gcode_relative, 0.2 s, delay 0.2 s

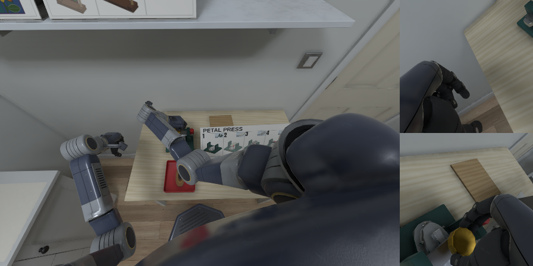R 561 -126 128, 0 0 -100, 4 -100 0, 36, tips 15 21 125, 23 72 125, 6 73 125, -11 43 56, -22 41 51. L 530 160 193, -1 10 -99, -92 40 5, 23, tips 15 -21 124, 15 -73 125, 6 -44 74, -10 -40 66, -21 -39 60. Base. Head -27 57. Camera 97 -31 787, 49 -25 -84, -46 -89 0

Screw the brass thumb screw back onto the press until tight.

T1 G91 G1 X0.0 Y0.0 Z0.0 A0.3 B0.0 C23.3 S50.6
T1 M100 (thumb) -0.1 -4.9 0.0
T1 M100 (index) 0.0 3.8 0.0
T1 M100 (middle) 0.0 3.3 0.0
T1 M100 (ring) 0.2 -1.3 4.4
T1 M100 (little) -0.3 -0.6 2.6
T2 G91 G1 X-0.3 Y0.1 Z0.1 A0.0 B0.0 C0.0 S22.2
